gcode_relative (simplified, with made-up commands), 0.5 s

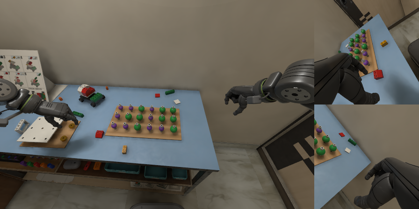R 433 -274 203, -1 0 -100, 99 17 -1, 26, tips 13 13 105, 13 66 105, 5 37 62, -8 33 56, -18 33 50. L 407 351 130, 0 0 -100, -25 97 0, 29, tips 12 -10 104, 12 -69 105, 5 -36 62, -8 -33 55, -18 -32 50. Base. Head 0 46. Camera 134 -3 526, 70 0 -72, 0 -100 0

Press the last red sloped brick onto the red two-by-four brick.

T1 G91 G1 X-0.3 Y-0.4 Z0.0 A0.0 B0.0 C0.0 S25.7
T2 G91 G1 X-0.3 Y-0.4 Z0.3 A0.0 B0.0 C0.0 S29.5
M100 (base) -2.4 -85.0 -4.6
